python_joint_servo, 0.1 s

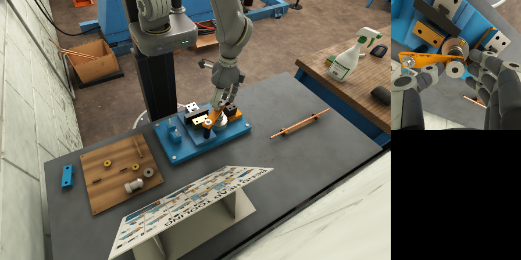R joints -15 22 -8 115 -9 50 -131, 531 70 172, 0 0 -100, -53 84 0, 44, tips 0 -34 176, 30 32 178, 0 32 178, -30 32 178. Torso joints 839. Base. Camera 967 -287 729, -51 29 -81, 47 88 2
arm.servo_j([-0.266, 0.382, -0.138, 2.015, -0.154, 0.870, -2.280])
arm.gripper.move(0.044)
arm.move_thumb(0.000, -0.034, 0.176)
arm.move_index(0.030, 0.032, 0.178)
arm.move_middle(0.000, 0.032, 0.178)
arm.move_ring(-0.030, 0.032, 0.178)
torso.move(0.839)
base.move(0.000, 0.000, 0.000)

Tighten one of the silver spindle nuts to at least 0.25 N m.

arm.servo_j([-0.268, 0.383, -0.141, 2.015, -0.152, 0.871, -2.269])
arm.gripper.move(0.042)
arm.move_thumb(0.000, -0.033, 0.176)
arm.move_index(0.030, 0.031, 0.178)
arm.move_middle(0.000, 0.031, 0.178)
